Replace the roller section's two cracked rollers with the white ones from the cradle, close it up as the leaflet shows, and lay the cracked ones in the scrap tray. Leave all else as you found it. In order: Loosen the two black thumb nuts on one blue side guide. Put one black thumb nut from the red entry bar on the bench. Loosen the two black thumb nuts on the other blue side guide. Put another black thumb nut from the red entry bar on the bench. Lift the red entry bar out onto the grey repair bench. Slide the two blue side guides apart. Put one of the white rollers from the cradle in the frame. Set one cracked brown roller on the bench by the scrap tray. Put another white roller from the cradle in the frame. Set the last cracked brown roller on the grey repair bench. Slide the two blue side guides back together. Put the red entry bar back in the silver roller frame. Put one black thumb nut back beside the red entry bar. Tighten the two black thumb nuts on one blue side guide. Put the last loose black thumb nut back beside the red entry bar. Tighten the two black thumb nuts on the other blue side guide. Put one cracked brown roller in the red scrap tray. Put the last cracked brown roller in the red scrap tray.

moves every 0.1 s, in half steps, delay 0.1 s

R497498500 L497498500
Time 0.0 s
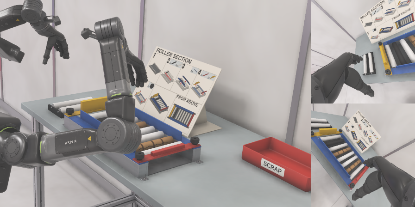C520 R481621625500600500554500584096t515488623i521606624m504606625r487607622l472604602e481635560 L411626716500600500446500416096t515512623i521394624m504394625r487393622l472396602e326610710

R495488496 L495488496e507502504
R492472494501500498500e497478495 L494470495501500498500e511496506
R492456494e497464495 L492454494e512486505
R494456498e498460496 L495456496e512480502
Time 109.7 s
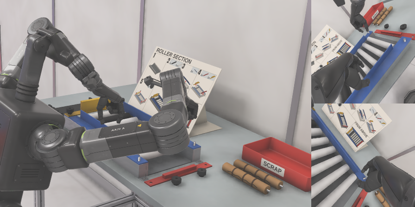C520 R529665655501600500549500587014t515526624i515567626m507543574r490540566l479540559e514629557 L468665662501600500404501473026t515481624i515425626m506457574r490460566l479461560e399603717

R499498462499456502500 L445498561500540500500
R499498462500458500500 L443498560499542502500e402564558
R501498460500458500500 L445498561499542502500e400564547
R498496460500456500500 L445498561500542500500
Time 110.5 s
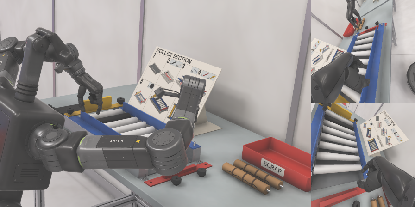C520 R530665639500600500490500600014t515526624i515567626m507543574r490540566l479539560e513639544 L446665688500600500405500531026t515481624i515425626m506457574r490460566l479461560e358631738

R498498460500456500500e499506494 L446498560500540500500
R499498462500456500500e500504497 L448498561500540500500
R499498462500458500500 L446498560502542501500
R501502460500458500500 L448498561502542501500
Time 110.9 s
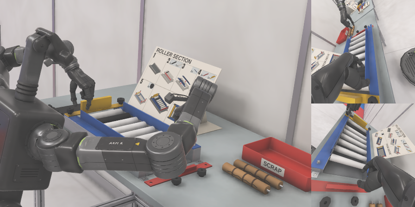C520 R530664632500600500465500594014t515526624i515567626m507543574r490540566l479539560e513640543 L437665698500600499415501553026t515481624i515425626m506457574r490460566l479461560e349638738

R501516460500458500500 L446498560502542501500
R500530464500462500500 L449502556500540500500
R500560477497474500500 L461524543500532500500
R499578489 L474544528502520501500
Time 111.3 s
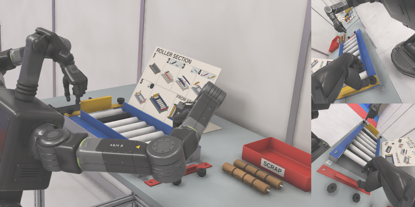C520 R530669625500600501442500581014t515526624i515567626m507543574r490540566l479539560e513643542 L427665710501600499432501574026t515481624i515425626m506457574r490460566l479461560e342643737

R498578496 L489552511502510501500
R500556497 L495542504
R500528497e498504493 L498524499
Le499496502
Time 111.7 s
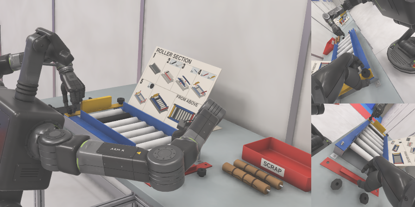C520 R530682624500600499440501580014t515526624i515567626m507543574r490540566l479539560e513648541 L425674712500600500437500578026t515481624i515425626m506457574r490460566l479461560e339647736

hold
R497498500
hold
R498508499
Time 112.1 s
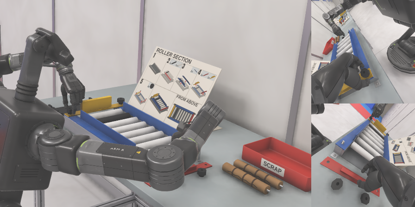C520 R530683624500600499440501580014t515526624i515567626m507543574r490540566l479539560e513648540 L425675712500600500437500578026t515481624i515425626m506457574r490460566l479461560e338646736

R498524499503498500500
R500536497i500499500
R500536497t500505500i500494499r500500499l500500499
R500524497t500502500i500498500r500500501
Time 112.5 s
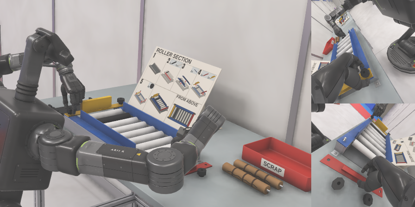C520 R530688624500600500439500579014t515526624i516567626m507543574r490540566l479539560e512649540 L425675712500600500437500578026t515481624i515425626m506457574r490460566l479461560e338647736

R498512499t500502500i500497500r500500499
Rt501507498i501493498m500500498r500500498l500501499
Rt500501500i500498500m499500500r500501500l501500500
Rt500505499i500495499m500500499r500500499l501500499
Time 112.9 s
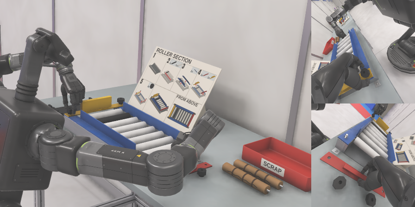C520 R530691624500600500439500579006t516531623i516560624m507543573r490540565l478539559e512651539 L425675712500600500437500578026t515481624i515425626m506457574r490460566l479461560e338647736

Rt500508498i501493498m500500497r500500497l500500498
Rt501513497i502488496r500500497l501500497
Rm500500497r500500497
R498484499m500500497r500500497l501501498
R497462498i502488496m500500497l500500498
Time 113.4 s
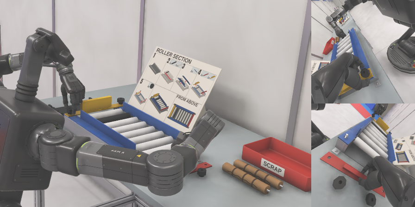C520 R530691624500600500439500579003t516533624i516559624m507543570r490540562l479539556e512651539 L425675712500600500437500578026t515481624i515425626m506457574r490460566l479461560e338647736

R498436499t501512496m500500497r500500497l500500498
R498416499i501488496m500500497r500501497l500500498
R491410508e504466518
R478418526m500500497r500501498l500501498e506462528
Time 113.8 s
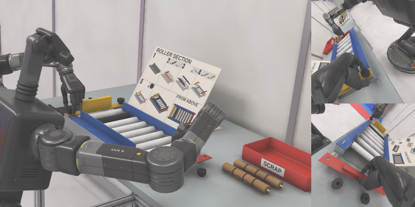C520 R530681624500600500439500579003t515533624i516559625m507543566r490540559l479539554e513648540 L425675712500600500437500578026t515481624i515425626m506457574r490460566l479461560e338647736

R462442546
R447470562m500501498r499501498
R449496559500502500500
R465514539l500501499
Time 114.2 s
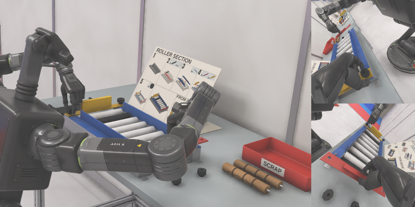C520 R524669632500600500439500579003t515534624i516559625m507544563r490541557l479540552e514642546 L425675712500600500437500578026t515481624i515425626m506457574r490460566l479461560e338646736

R486518515
hold
hold
hold
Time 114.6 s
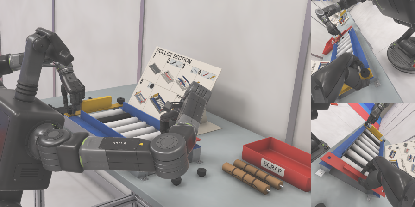C520 R520672637500600500440500580004t515534624i516559625m507544563r490542556l478541551e515643549 L425675712500600500437500578026t515481624i515425626m506457574r490460566l479461560e338646736

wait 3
R500498497
hold
R500498497
hold
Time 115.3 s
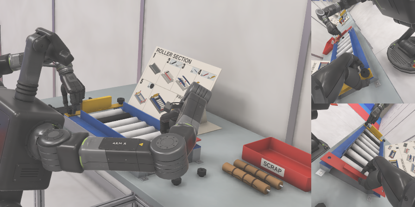C520 R520672637500600500440500580004t515534624i516559625m507544563r490542556l478541551e515643548 L425675712500600500437500578026t515481624i515425626m506457574r490460566l479461560e338646736

hold
R498504499
R500510500
R500514500
R498512499
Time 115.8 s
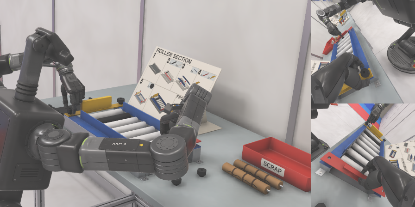C520 R520674637500600500440500580004t515534624i516559625m507544563r490542556l478541551e515644548 L425675712500600500437500578026t515481624i515425626m506457574r490460566l479461560e338646736

R498514499502500501500
R498516499
R498512499
hold
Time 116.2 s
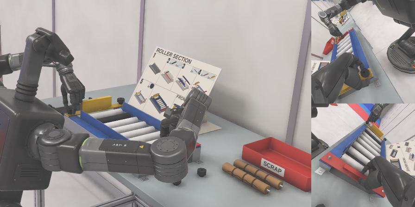C520 R520677637499600501440499580004t515534624i516559625m507544563r490542556l478541551e515645548 L425675712500600500437500578026t515481624i515425626m506457574r490460566l479461560e338646736

hold
Rt501506498i501494498r500501500
Rt501500500i500500501r500500499
Rt500499500i500501500r500499500
Rt500499500i500502500r500499500
Rt500498500i500502499
Rt500497500i500503500r500501500
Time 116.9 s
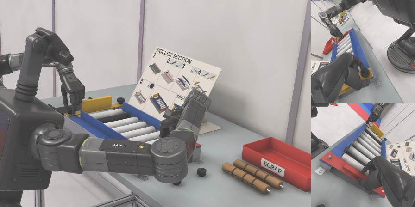C520 R520677637499600501440499580007t515532624i516561625m507544563r490541556l478541551e515646548 L425675712500600500437500578026t515481624i515425626m506457574r490460566l479461560e338646736

Rt500496500i500504500
Rm500499503r500500503l500499502
Rt500497500i499503500m500500506l501498505
Rm500500506r500499507l500499504
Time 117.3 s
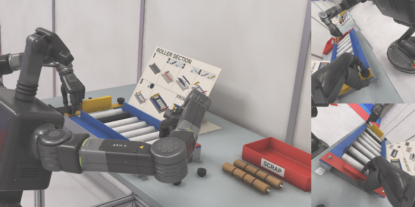C520 R520677637499600501440499580012t515528624i516565625m507544564r490542557l478541552e515646548 L425675712500600500437500578026t515481624i515425626m506457574r490460566l479461560e338646736

Rm499501505
Rt500499501i500501501m499501504r500499503l501499503
R500486497m500500502r500500502
R499468494m500500502r500500502l501499503e499484502
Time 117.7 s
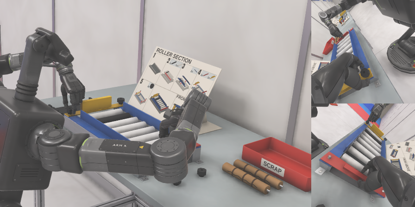C520 R520677637499600501440499580015t515526624i515568626m506544571r490540563l479539556e515646548 L425675712500600500437500578026t515481624i515425626m506457574r490460566l479461560e338646736

R503456477500508500500t500494500i500505500m500500502r500500502e494482488
R509458449498518499500t500492500i500507500r500500502e483484457
R515470418498528499500t500493500m500500502l500500501
R520484399498534499500
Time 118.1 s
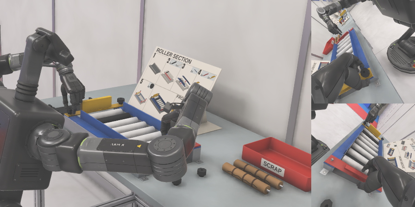C520 R521670631500600500446500584024t515520625i515573626m506544573r490540565l479539559e514643544 L425675713500600500437500578026t515481624i515425626m506457574r490460566l479461560e338646736

R522498393499536502500m500499501
R522508396499534502500
R516528417500528500500
R508552451498518499500
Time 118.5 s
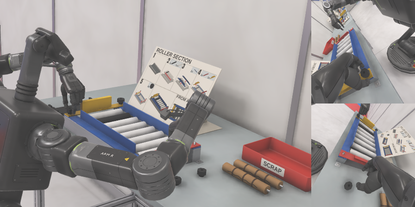C520 R525671611500600500467500594026t515518625i515575626m506543574r490540566l479539559e505646526 L425675712500600500437500578026t515481624i515425626m506457574r490460566l479461560e338646736

R502564478
R499556494
R500536497
R498514499
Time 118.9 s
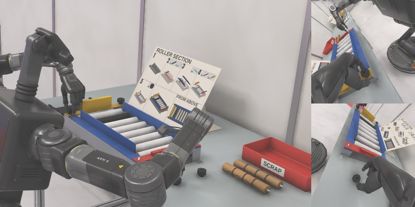C520 R526682607500600499472501596026t515518625i515575626m506543574r490540566l479539559e500650519 L425675712500600500437500578026t515481624i515425626m506457574r490460566l479461560e338646736

hold
hold
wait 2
R500514500
R500530500t500503500i500497500
